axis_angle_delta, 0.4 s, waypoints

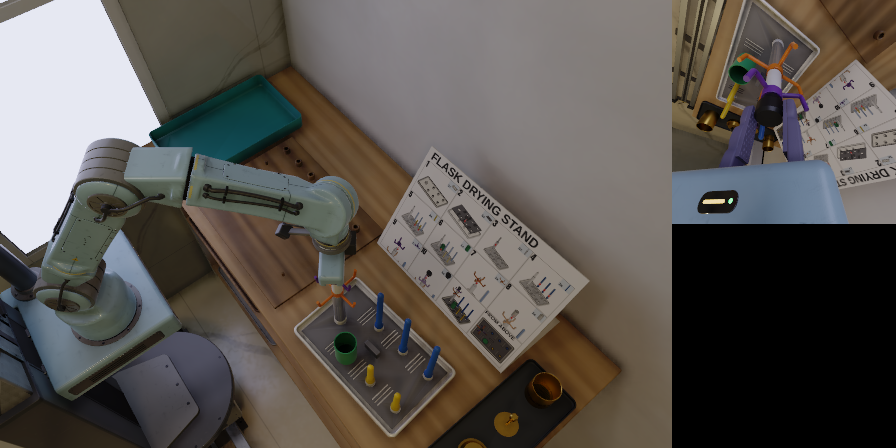R 494 -337 262, 1 0 -100, 63 78 0, 30. Base. Camera 245 -743 1145, 29 45 -84, 80 -60 -5

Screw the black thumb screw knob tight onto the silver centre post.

position: 0.6 -1.4 -0.1; rotation: 0.01 0.00 -1.00 50.9; gripper: 0.0
base: 0.0 0.0 0.0
